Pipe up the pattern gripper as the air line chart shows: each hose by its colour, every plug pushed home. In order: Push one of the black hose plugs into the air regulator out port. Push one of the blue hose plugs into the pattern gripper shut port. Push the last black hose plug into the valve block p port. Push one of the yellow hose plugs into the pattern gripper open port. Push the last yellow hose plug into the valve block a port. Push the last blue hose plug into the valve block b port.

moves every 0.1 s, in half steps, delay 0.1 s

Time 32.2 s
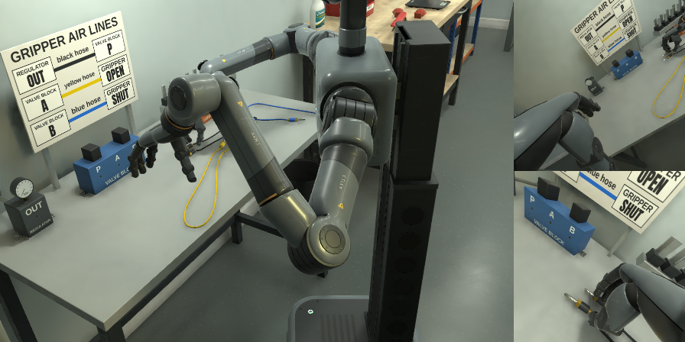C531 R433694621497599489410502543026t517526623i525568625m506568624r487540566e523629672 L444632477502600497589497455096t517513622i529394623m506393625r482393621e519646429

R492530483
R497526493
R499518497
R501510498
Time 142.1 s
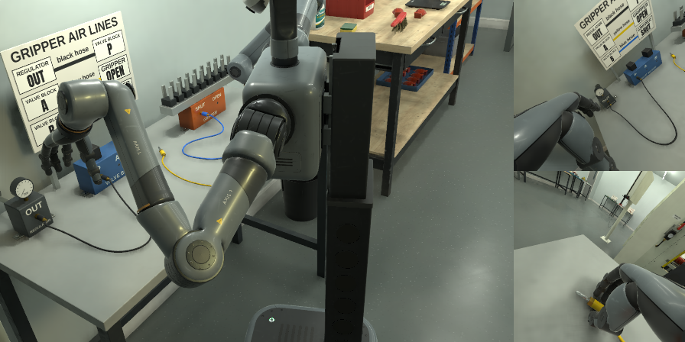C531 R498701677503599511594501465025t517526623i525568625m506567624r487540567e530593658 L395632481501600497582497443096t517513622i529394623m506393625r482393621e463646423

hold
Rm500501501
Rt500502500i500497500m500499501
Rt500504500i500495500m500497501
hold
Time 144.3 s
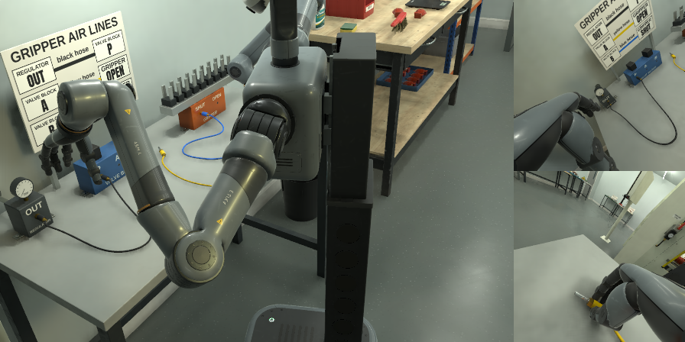C531 R498701677502599511594502465010t517533623i525558625m506560624r487540560e530593658 L396632480501600497582497443096t517513622i529394623m506393625r482393621e463646423

R498476499r500501499
R498466499500498500500
R498464499502488504500
R496464499503476509500r500501499e543492479
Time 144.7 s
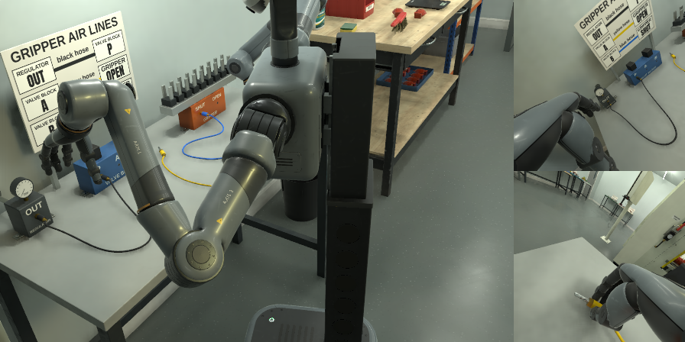C531 R498696677502599511594502466010t516533623i525558625m506560624r487541558e533592657 L396632481502600497582497443096t517513622i529394623m506393625r482393621e463646423

R494464498503464514500
R491464496502456518500
R484466494502454518500
R477470494499452519500
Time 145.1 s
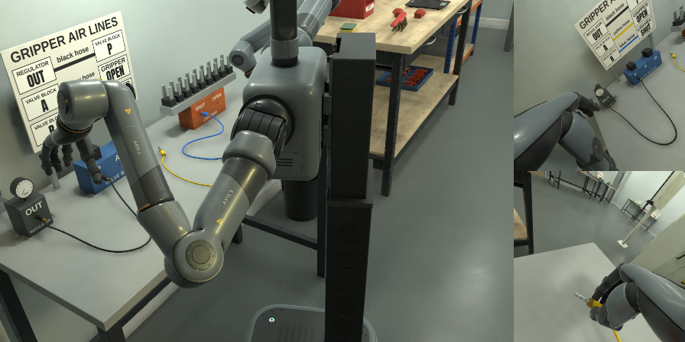C531 R496689677489599512599512490010t516533623i524558625m506560624r487542557e543590651 L396632481502600497582497443096t517513622i529394623m506393625r482393621e463646423

R470480494498452518500e537500474
R464490493497452519500
R461500493495452518500
R462508496493452517500
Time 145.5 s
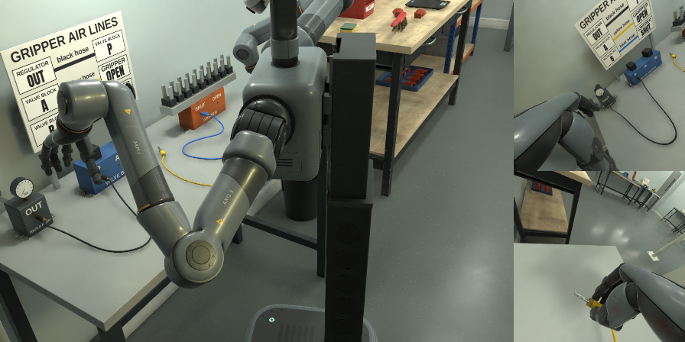C531 R490684675472596503593526525010t516533623i524558625m506560624r487542557e551589645 L396632480502600497582497443096t517513622i529394623m506393625r482393621e463646423

R461512498490452518500
R460514502490452518500e508510498
R463516509489454517500e505514503
R464520514487454515500e496514509
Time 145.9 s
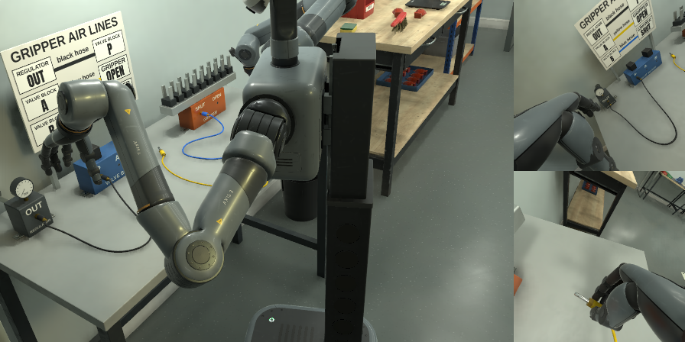C531 R481686673463592485575539554010t516533623i524558625m506560624r487542557e553590644 L395632480502600497582497443096t517513622i529394623m506393625r482393621e463646423

R469520518487456513500
R469518520488462511500
R467510524493478507500
R465506523
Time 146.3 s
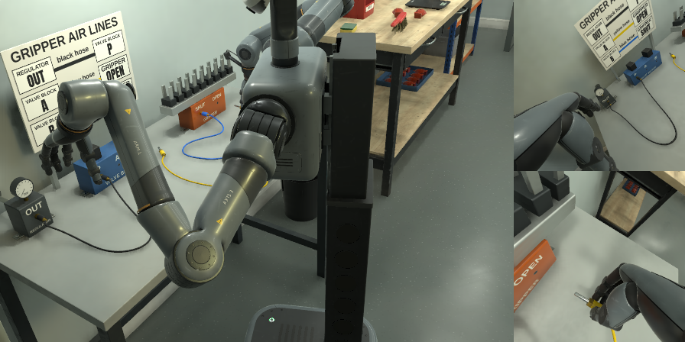C531 R474690676462585464550551570010t516533623i524558625m506560624r487542557e550592647 L396632481501600497582497443096t517513622i529394623m506393625r482393621e463646423

R478502514500498500500
Rt504516495r500501500
hold
R501500498
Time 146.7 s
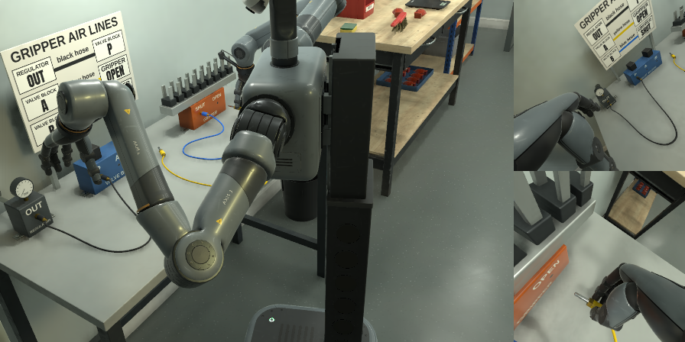C531 R469691679463585462546553571010t517533623i524558625m506560624r487542557e546593650 L395632481502600497582497443096t517513622i529394623m506393625r482393621e463646423

hold
hold
hold
R485498512
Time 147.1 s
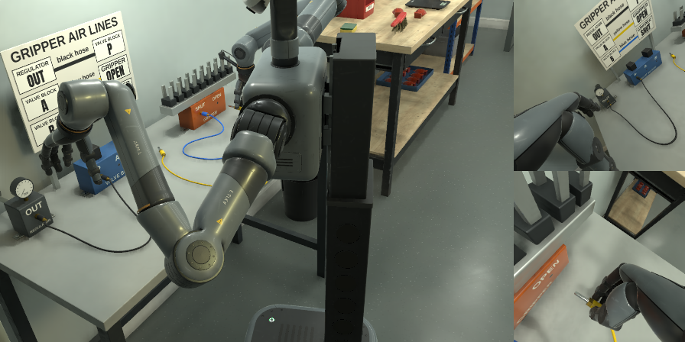C531 R469691679463585462546553571010t517533623i525558625m506559624r486543557e546593650 L396632480501600497582497443096t517513622i529394623m506393625r482393621e463646423

R470498523501500503500
R462500528
R462500528502500501500
R469498520
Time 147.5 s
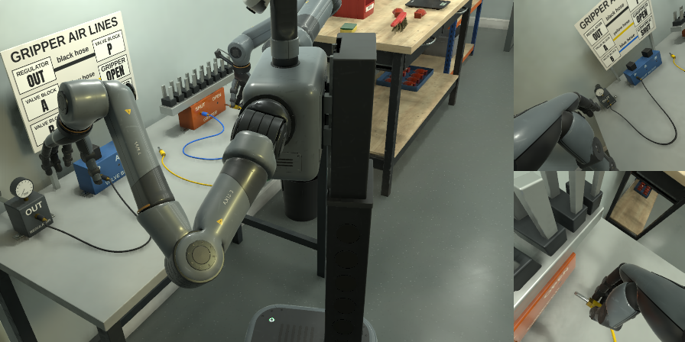C531 R464690683462584462546553571010t517533623i525558625m506559624r486543557e541593653 L396632480501600497582497443096t517513622i529394623m506393625r482393621e463646423

R482498512
R490500508
R492500504
R492500504
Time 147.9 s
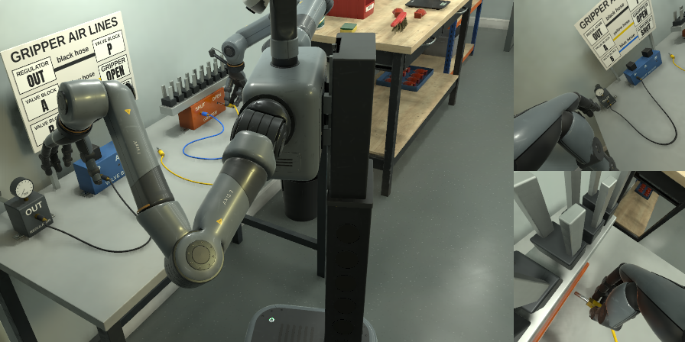C531 R459690687462584462546553572010t517533623i525558625m506559624r486543557e536594656 L396632480501600497582497443096t517513622i529394623m506393625r482393621e463646423

R492500504
hold
Rt502516495
hold
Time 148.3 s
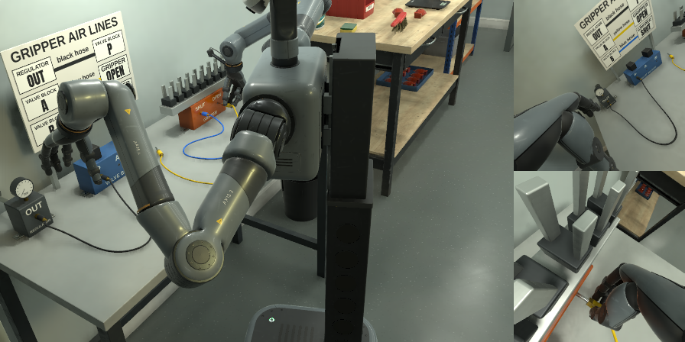C531 R458691687462584462546553572010t517533623i525558625m506559624r486543557e535594656 L395632481502600497582497443096t517513622i529394623m506393625r482393621e463646423

hold
hold
hold
R492500504t502519493i499487495m500492497
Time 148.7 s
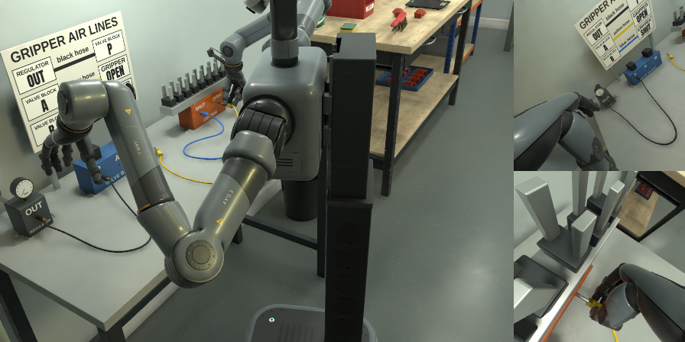C531 R458690687462584463546553572010t517533623i524558625m506559624r486543557e535594656 L396632480501600497582497443096t517513622i529394623m506393625r482393621e463646423

R483498510t504529487i499482492m500488494
R478498514t504531486i498481492m500487494
R476500515t505531486i498480492m500486494
R474500514
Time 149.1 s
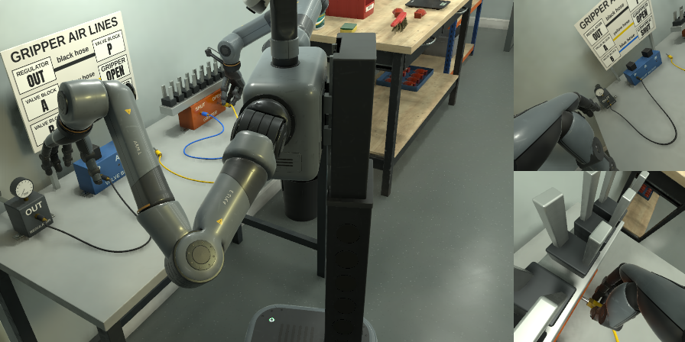C531 R456690689462585462546552572008t516534623i524558625m506559624r486543557e532594658 L396632480501600497582497443096t517513622i529394623m506393625r482393621e463646423

R476498515
R473498515
R470500516 L495502504
R473504511t509529487i499484492m500491495
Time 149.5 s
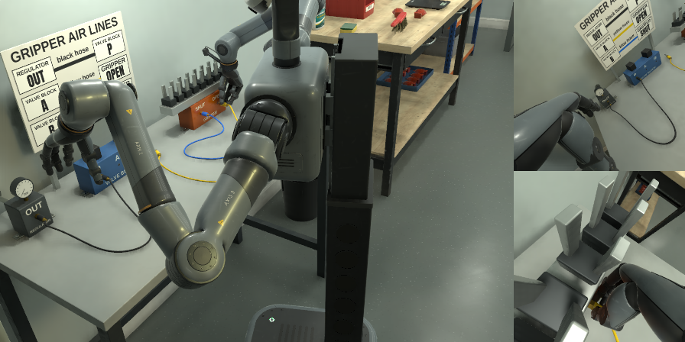C531 R453690691462585462546552571005t514534623i524556625m506556623r486543557e529594659 L396631480501600498582498443096t517513622i529394623m506393625r482393621e463646423

R477508506t506520492i499491496m500493496
R479512503t506516494i500494497m500495497r500500501 L494502501
R480512501t505511496i500496498m500497498r500499501
R488512497t505506499i500499500m500499500r500499502
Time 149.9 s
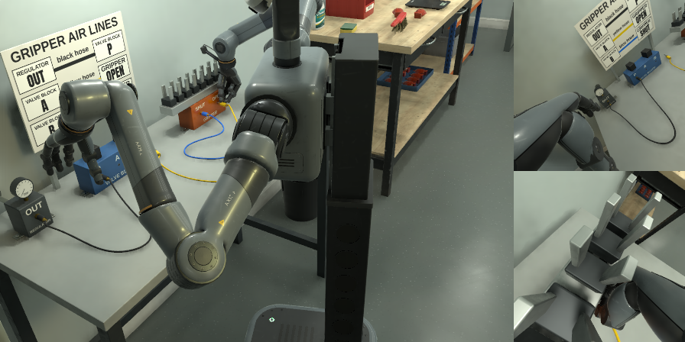C531 R452689693462585463547552571000t513540621i524551623m506555623r486543557e527595659 L397631480501600498582498443096t517513622i529394623m506393625r482393621e463647423

R496512492t505501501i500501501m500502501r500499503
R501512488t504499501i500502501r500499504
R507512486i500501500 L495500504
R506512487r500499503 L495500504
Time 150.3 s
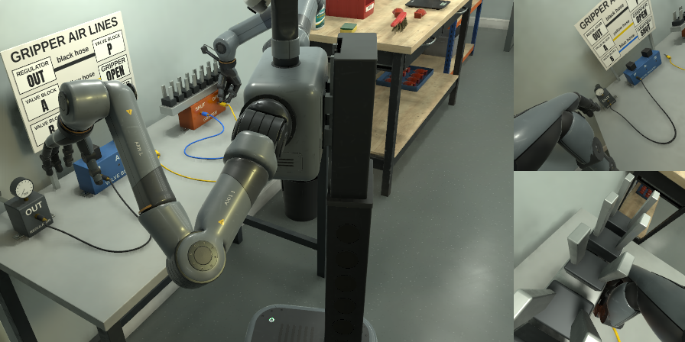C531 R452689692461584463546552572000t514540621i524553624m506557623r487541560e529594659 L396632480501600497582497443096t517513622i529394623m506393625r482393621e463647423

hold
R502512489498500499500t501500501i500498500m500499500
L497500501
R501512491
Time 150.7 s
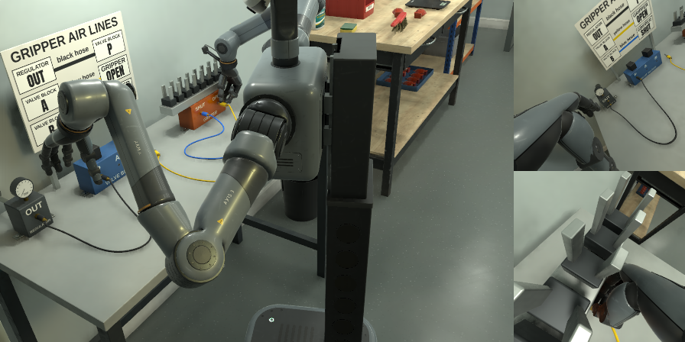C531 R453689692461584463546553572000t517540622i524554624m506558624r487541563e530594658 L396632480501600497582497443096t517513622i529394623m506393625r482393621e463646423

hold
Rt500501500m500498500
hold
R499500502500500500500
hold
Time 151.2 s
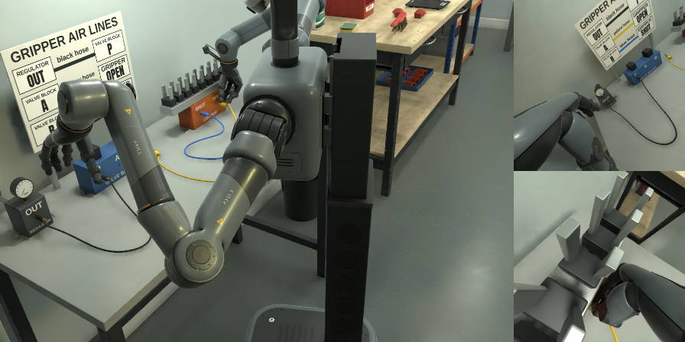C531 R453689692460584463546553572000t517540622i524553624m506556624r487540563e531594658 L396632480501600497582497443096t517513622i529394623m506393625r482393621e463646423

Rt500503499i500497499
hold
Rt501504499i500497499m500498499
R500500500t501504499i500496499
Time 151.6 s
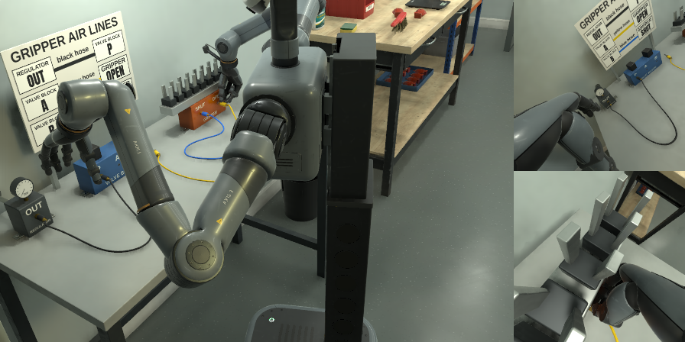C531 R453689692460584463546553572000t517540622i524552624m506556624r487540563e531594658 L395632480501600497582497443096t517513622i529394623m506393625r482393621e463646423

Rt501505499m500497499r500500499
Rm500498499
Rt501502499i500498499m500499499
Rr500500501
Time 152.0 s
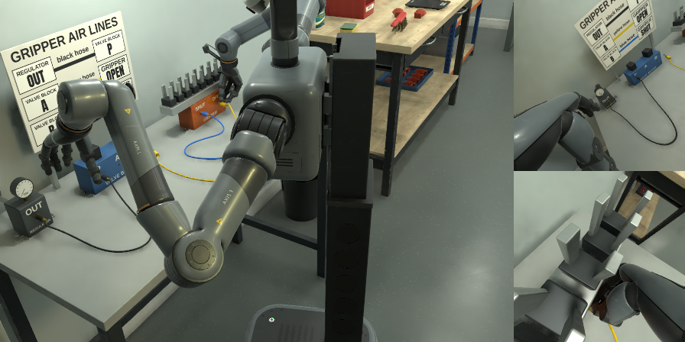C531 R453688692460584463546553572000t517541622i524552624m506555624r487541562e531594658 L395632481501600497582497443096t517513622i529394623m506393625r482393621e463646423

R499508494t501498500i500502500m500502500
R499514490499500497500t500493501i501509501m500507501r500500503
R499512490t500489501i501513501m500509501r500500504
R498512492498498499500t499488502i501513501m500508501
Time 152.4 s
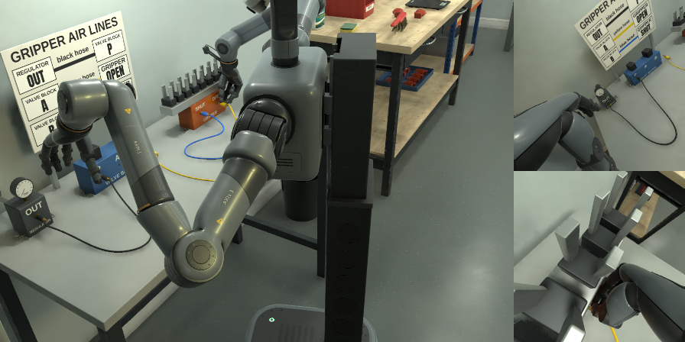C531 R453689691461584464546552572003t518538622i524556624m506559624r487540564e531594658 L396631480501600497582497443096t517513622i529394623m506393625r482393621e463646423

Rt499489502i501507500
Rt500494501
Rt500499500
hold
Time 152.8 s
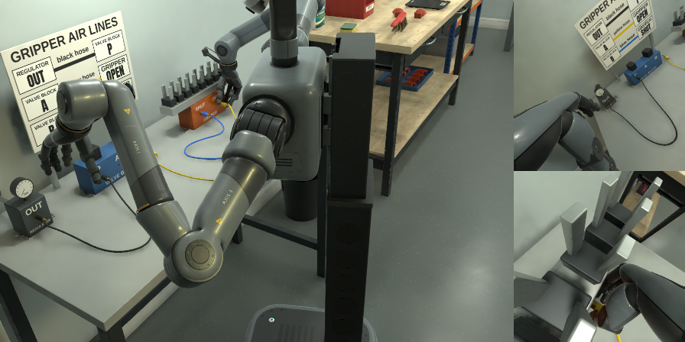C531 R453691690461584463546553572023t517526624i525566625m506565624r487540567e530594658 L395632481502600497582497443096t517513622i529394623m506393625r482393621e463646423

R504500498t500502500
R506502494
R509506490t500501500
R511506488
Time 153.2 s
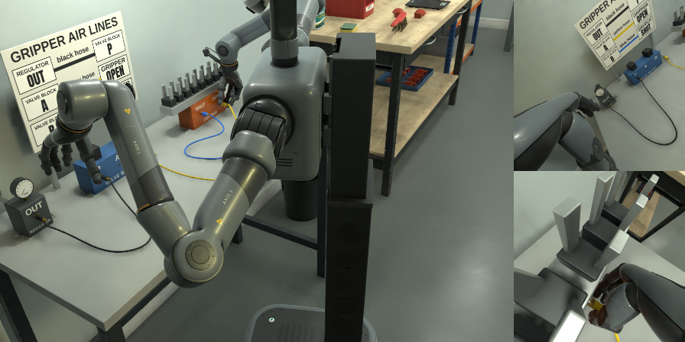C531 R454691690461584463546553572022t517528624i525566625m506565624r487540567e531594658 L395632481501600497582497443096t517513622i529394623m506393625r482393621e463646423

R511506491
R507504493
R505502496
hold
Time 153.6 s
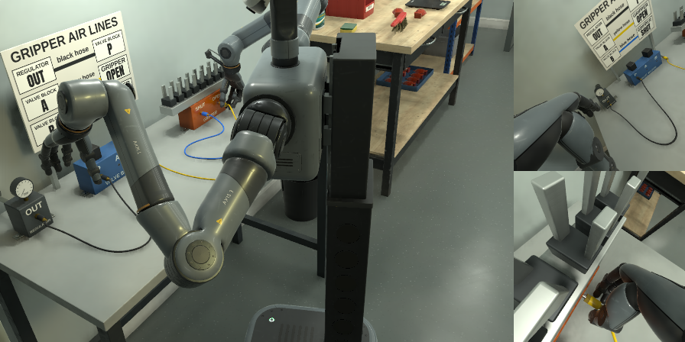C531 R456692688461584463546553572021t517528624i525566625m506565624r487540567e532594657 L395632481501600497582497443096t517513622i529394623m506393625r482393621e463646423

hold
hold
hold
hold
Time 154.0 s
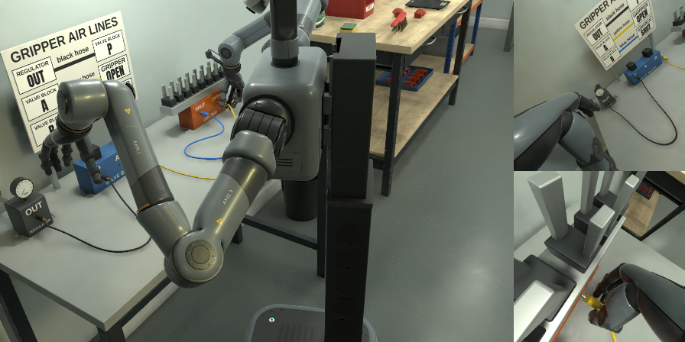C531 R456692688461584463546553572021t517528624i525566625m506565624r487540567e533594657 L395632481501600497582497443096t517513622i529394623m506393625r482393621e463646423

R499498502t500506500i500495500m500495500
R498494503
R498492503t500506500i500495500m500495500
R501494503t500500499i500495500m500495500
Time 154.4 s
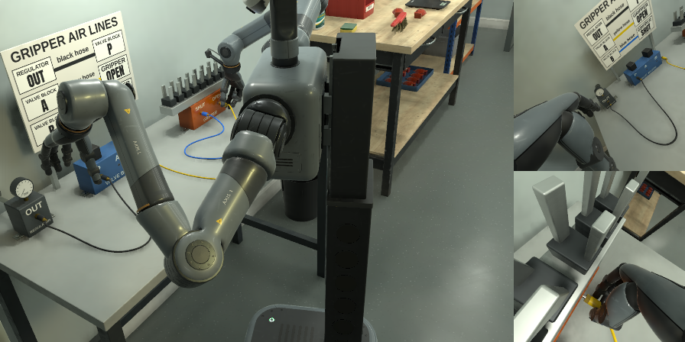C531 R455691688461584463546553572013t517532624i525562625m506561625r487540567e532594657 L395632481501600497582497443096t517513622i529394623m506393625r482393621e463646423

R501496503i500499500m500495500
R498498503m500495500
R492500504m500495500
R488500507t501512497i499492498m500495497r500500499
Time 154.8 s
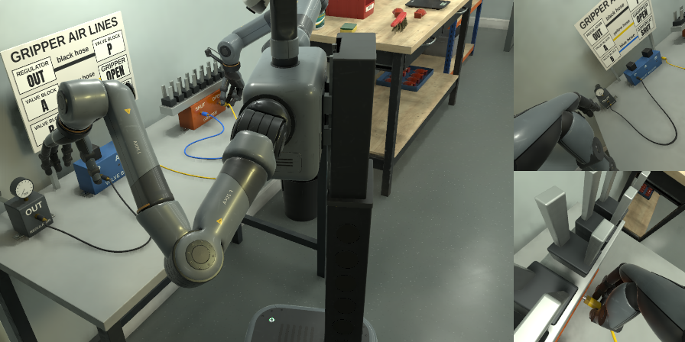C531 R455691689461584463546553572012t516531623i525561625m506557625r487540567e533594657 L395632481501600497582497443096t517513622i529394623m506393625r482393621e463646423

R484500509t503525492i499486496m500490494r500500497
R481498511t505534485i499483493m500486491
R475498512t506532486r500500497 L499502502
R471498514m500485491r500500497 L496502502
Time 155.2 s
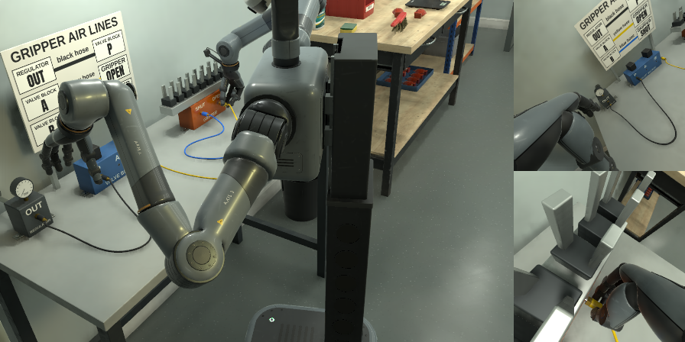C531 R455691689462584462546553571008t515533623i524558624m506556625r487541564e530594658 L396631480501600498582498443096t517513622i529394623m506393625r482393621e463646423

R474498514t505532486i499483493m500484491r500500497
R479498510r500500497
hold
Ri499482493m500483491r500500497
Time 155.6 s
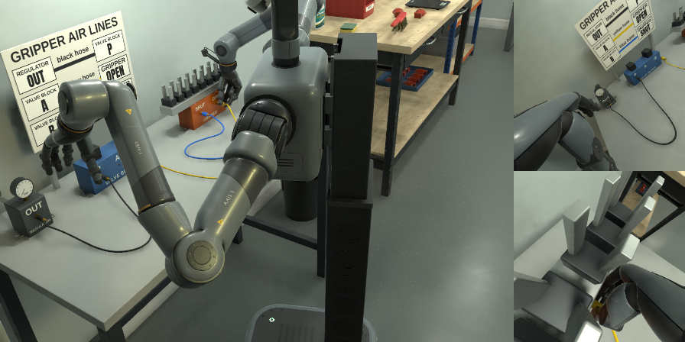C531 R453691690462585462547553571007t515534623i525558624m506557625r487541561e528594659 L396631480501600497582498443096t517513622i529394623m506393625r482393621e463646423

hold
hold
R483498508r500501498
hold
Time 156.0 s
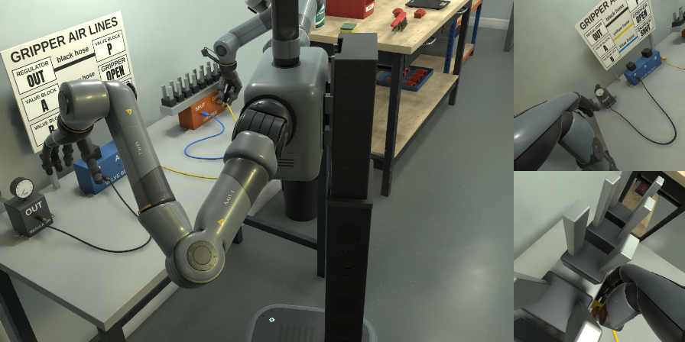C531 R453691690462585462547553571007t515534623i524558625m506557625r487541558e528594659 L396631480501600497582498443096t517513622i529394623m506393625r482393621e463646423

R483498508
R488498504r500502499
R493498500
R498498499t506533486r500501500 L495502504
R502498497
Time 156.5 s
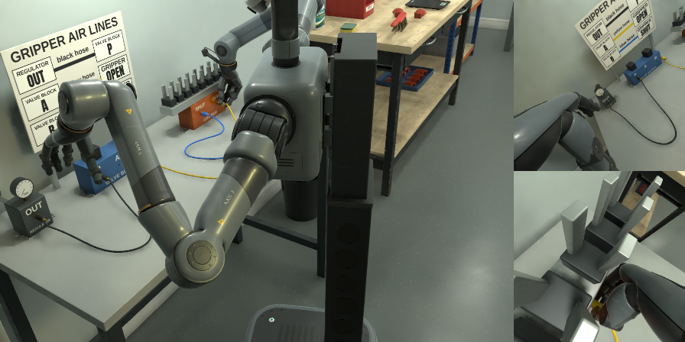C531 R453691690462585463546553571007t515534623i525558625m506557625r486543556e529594659 L396631480501600497582497443096t517513622i529394623m506393625r482393621e463646423

hold
hold
R501500498t505533485i498480492m500482491 L500500500
hold
hold
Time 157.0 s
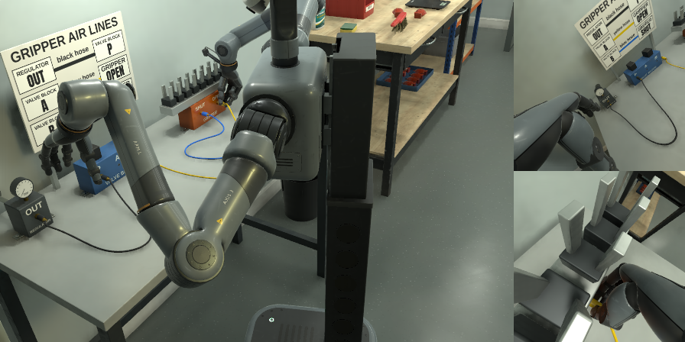C531 R453691690461584463546553572007t516535623i525559625m506557625r486543556e530594658 L395632481501600497582497443096t517513622i529394623m506393625r482393621e463646423

hold
hold
hold
R499500497 L501500498
hold
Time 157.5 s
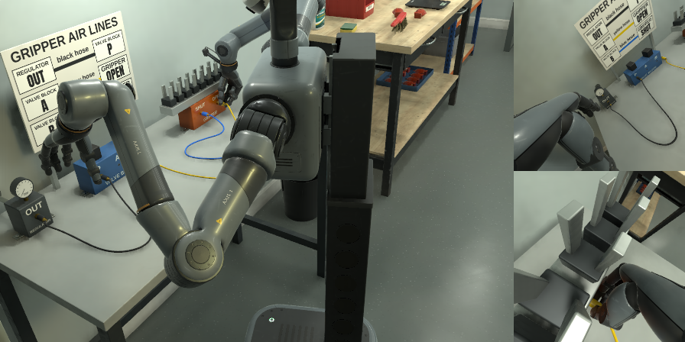C531 R453691690461584463546553572007t516534623i525559625m506557625r486543556e530594658 L395632481501600497582497443096t517513622i529394623m506393625r482393621e463646423

R501500498
hold
hold
hold
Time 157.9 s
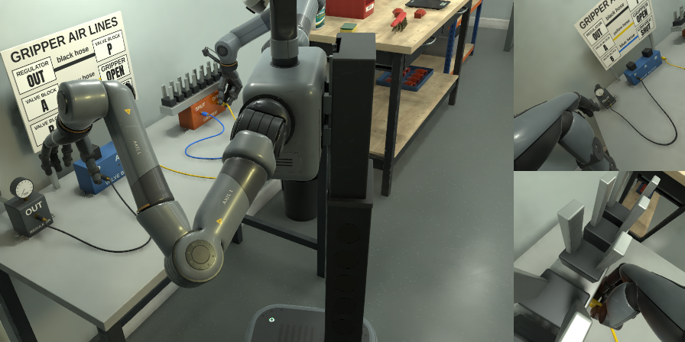C531 R453691690461584463546553572007t516534623i525559625m506557626r486543556e530594658 L395632481501600497582497443096t517513622i529394623m506393625r482393621e463646423

hold
hold
hold
hold
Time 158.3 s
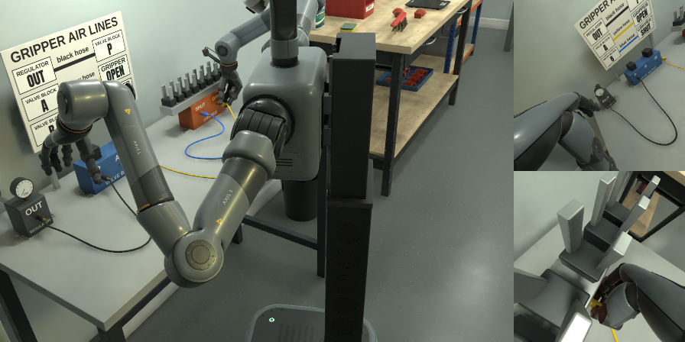C531 R453691690461584463546553572007t516534623i525559625m506557626r486543556e530594658 L395632481502600497582497443096t517513622i529394623m506393625r482393621e463646423

hold
hold
hold
hold
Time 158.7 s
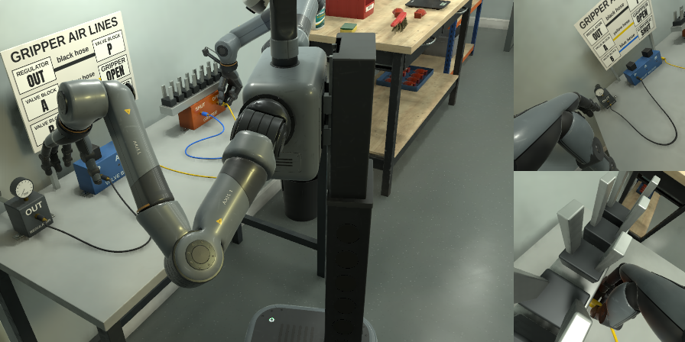C531 R453691690461584463546553572007t516534623i525559625m506557626r486543556e530594658 L395632481502600497582497443096t517513622i529394623m506393625r482393621e463646423

hold
hold
hold
hold
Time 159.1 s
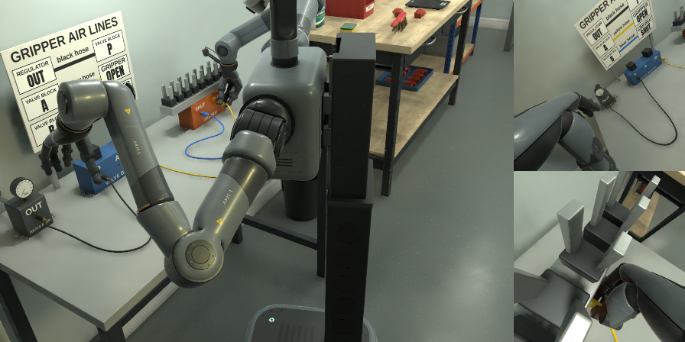C531 R453691690461584463546553572007t516534623i525559625m506557626r486543556e530594658 L395632481501600497582497443096t517513622i529394623m506393625r482393621e463646423

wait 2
Rt505531486i498481493m500483491
Rt503517493i499491496m500493495r500498504
Rt501499499i500504499m500506498r500497507
Rt500492500i501509499m500511499r500499506
Rt500491501i501509500m500511500r500500506
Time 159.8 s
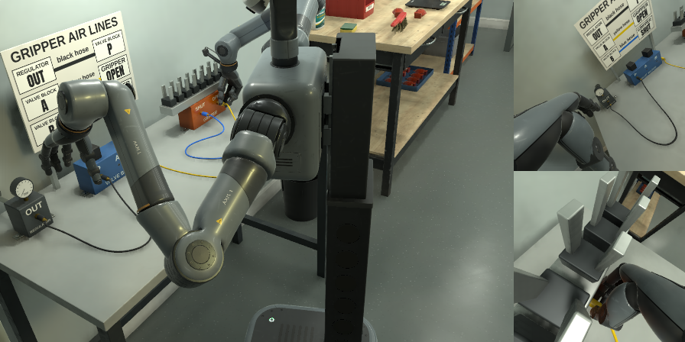C531 R453691690461584463546553572009t517534623i525560625m506558625r487541560e530594658 L395632481501600497582497443096t517513622i529394623m506393625r482393621e463646423

Rt500491501i501507500r500500504
Rt500497500i500502500m500502500r500499503
hold
Ri500499500
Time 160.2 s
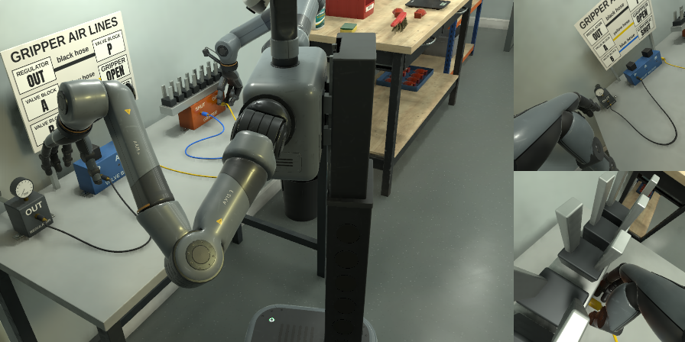C531 R453691690461584463546553572028t517525624i526569625m506569625r487540566e530594658 L395632481501600497582497443096t517513622i529394623m506393625r482393621e463646423

R501498498
R503496499
R504490501
R506484502
R511476502
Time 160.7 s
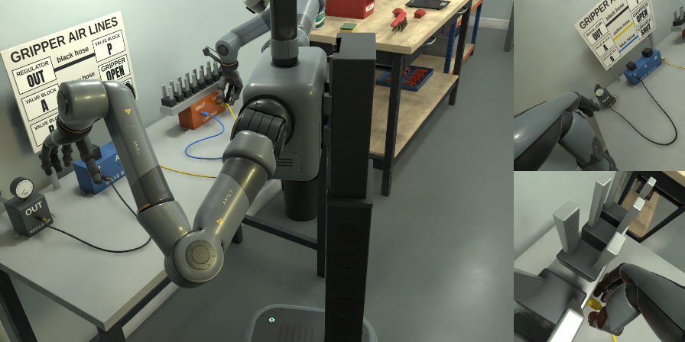C531 R454690690461584463546553572026t517526623i525568625m506568624r487540566e531594658 L395632481501600497582497443096t517513622i529394623m506393625r482393621e463646423

R521472495
R536472479
R550472459501500498500e562498469
R554470438
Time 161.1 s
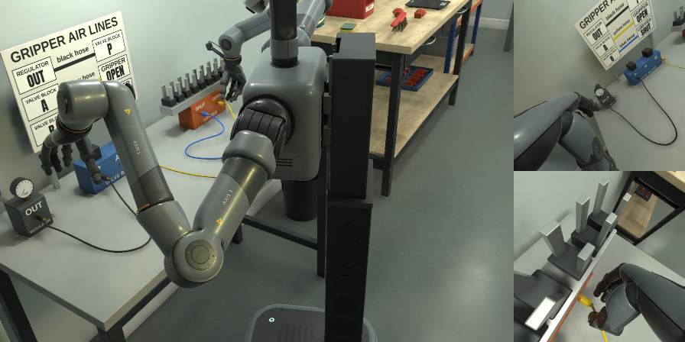C531 R458684688461584463546553572026t517526623i525568625m506568624r487540566e538592655 L395632481502600497582497443096t517513622i529394623m506393625r482393621e463646423

R536472418505500496500
R507480401510500492500
R477490395514500490500
R454498397515502488500e451502530
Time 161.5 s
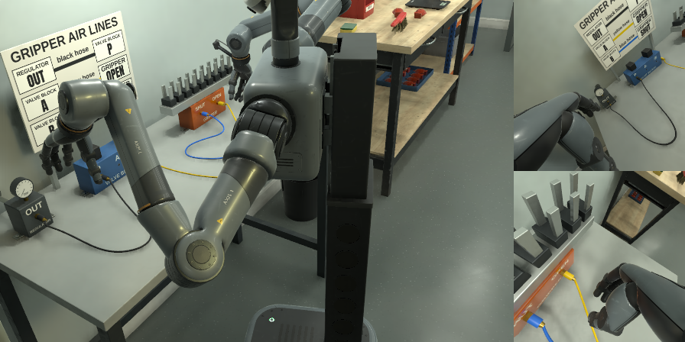C531 R466679672463587467547548574026t517526623i525568625m506568624r487540566e549590647 L396632481501600497582497443096t517513622i529394623m506393625r482393621e463646423

R442502400513502487500e424510548
R441504402513500487500e399514553
R443504402515500488500
R443504402515502488500
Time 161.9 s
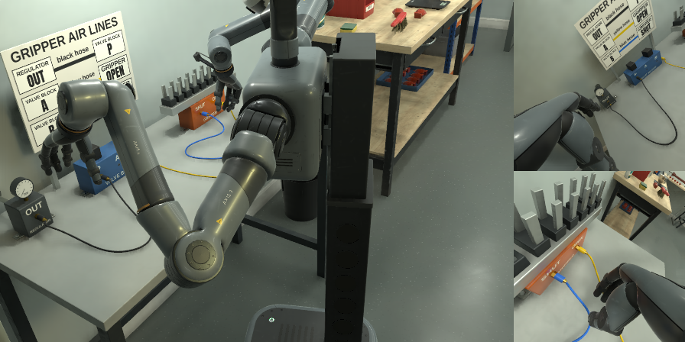C531 R455679650471593478552535578026t517526623i525568625m506568624r487540566e534591656 L395632481501600497582497443096t517513622i529394623m506393625r482393621e463646423

R445504403515502488500
R443506402515500488500
R441506402515500488500
R439506401515502488500e334528468
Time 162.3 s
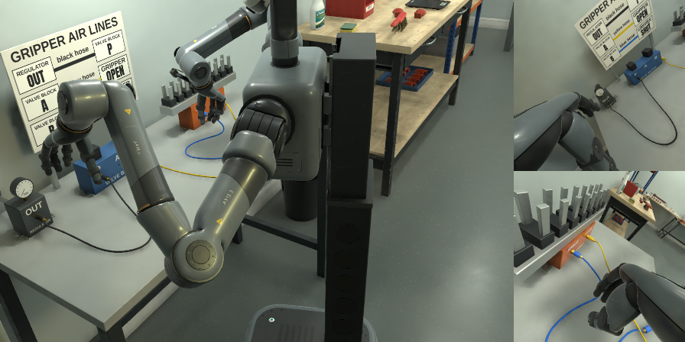C531 R443680630479597489555521581026t517526623i525568625m506568624r487540566e503596662 L395632481501600497582497443096t517513622i529394623m506393625r482393621e463646423

R439506401514502490500e346526449
R443506402514500490500e358518428
R448508402511500491500e372500411
R447516407509500494500e393492408
